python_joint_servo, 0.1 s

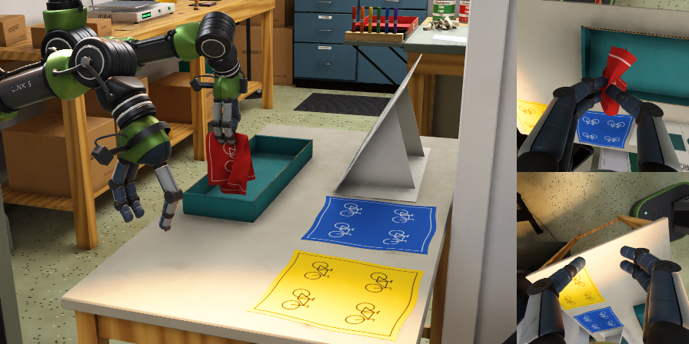R joints -1 -2 110 -13 -70 -161, 511 -237 198, 0 0 -100, -95 31 0, 50, tips 0 -34 146, 12 33 147, -12 33 147. L joints 1 -4 107 -34 -101 -98, 436 272 164, 0 -11 -99, 0 99 -11, 0, tips 0 13 144, 12 -2 145, -12 -1 146. Torso joints 785. Base. Camera 1006 -1127 621, -32 89 -34, 94 33 -1
right.servo_j([-0.016, -0.035, 1.923, -0.224, -1.223, -2.807])
right.gripper.move(0.050)
right.move_thumb(0.000, -0.034, 0.146)
right.move_index(0.012, 0.033, 0.147)
right.move_middle(-0.012, 0.033, 0.147)
left.servo_j([0.016, -0.066, 1.876, -0.601, -1.761, -1.715])
left.gripper.move(0.000)
left.move_thumb(0.000, 0.013, 0.144)
left.move_index(0.012, -0.002, 0.145)
left.move_middle(-0.012, -0.001, 0.146)
torso.move(0.785)
base.move(0.000, 0.000, 0.000)

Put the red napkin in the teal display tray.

right.move_thumb(0.000, -0.035, 0.145)
right.move_index(0.012, 0.033, 0.146)
left.servo_j([0.075, -0.069, 1.853, -0.613, -1.702, -1.751])
left.move_thumb(0.000, 0.009, 0.142)
left.move_index(0.012, 0.001, 0.144)
left.move_middle(-0.012, 0.002, 0.144)
